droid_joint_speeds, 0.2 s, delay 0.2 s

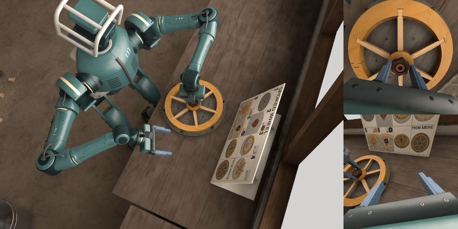R joints 93 59 -87 123 -106 46 27, 488 -109 935, 55 55 -62, 71 -71 0, 91. L joints 104 38 -100 109 -80 86 -166, 420 134 861, -1 1 -100, 83 56 0, 46. Torso joints 255. Base. Camera 889 -318 2081, -37 25 -90, 74 66 -12

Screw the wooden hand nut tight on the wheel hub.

[0.00, 0.00, 0.00, 0.00, 0.00, 0.00, 0.00, 0.17, 0.09, -0.01, -0.12, 0.02, 0.00, -0.10, 0.57, 0.49, 0.000, 0.000, 0.000, 0.00]
